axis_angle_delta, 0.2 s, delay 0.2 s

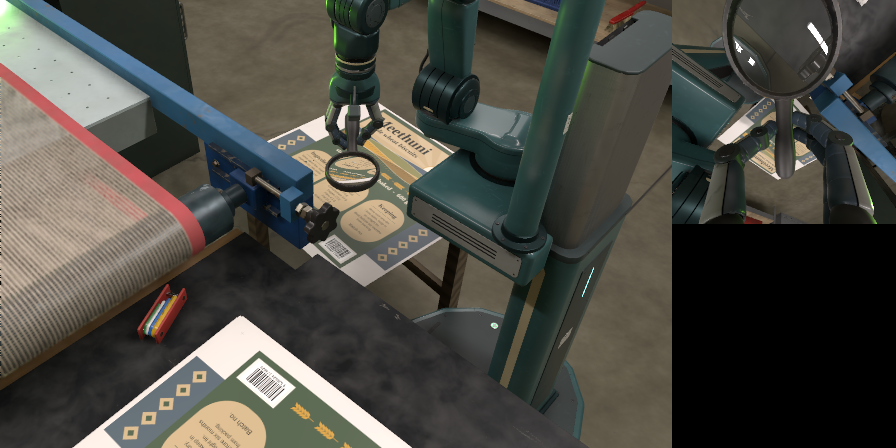R 199 287 1064, 1 0 -100, 71 71 0, 12, tips 0 -13 121, 10 13 123, -10 14 123. Camera -382 937 1701, 50 -53 -69, -72 -69 1

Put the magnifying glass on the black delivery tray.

position: -7.8 6.5 -1.8; rotation: 0.00 0.03 1.00 17.0; gripper: 0.0; thumb: 0.0 2.9 -1.8; index: 0.0 -2.3 -1.2; middle: 0.0 -2.4 -1.2
